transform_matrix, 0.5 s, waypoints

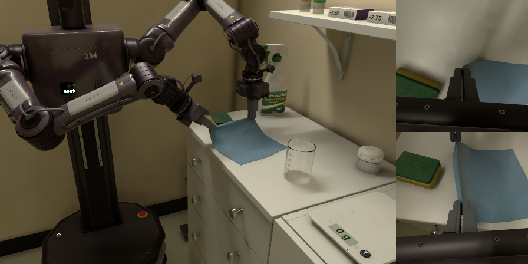R 315 355 861, -8 74 -67, 98 18 8, 2. L 279 527 858, 1 6 -100, 98 20 3, 2. Camera 1161 -31 1276, -84 34 -43, 38 93 0
right matrix: -0.183 0.980 -0.078 0.315 0.653 0.181 0.735 0.355 0.734 0.083 -0.673 0.861; gripper: 0.002
left matrix: -0.203 0.979 0.013 0.279 0.977 0.202 0.061 0.527 0.057 0.026 -0.998 0.858; gripper: 0.002

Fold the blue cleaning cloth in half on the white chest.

right matrix: -0.195 0.980 -0.042 0.305 0.639 0.159 0.752 0.353 0.744 0.120 -0.658 0.885
left matrix: -0.202 0.979 0.000 0.270 0.975 0.201 0.096 0.525 0.094 0.019 -0.995 0.882; gripper: 0.001
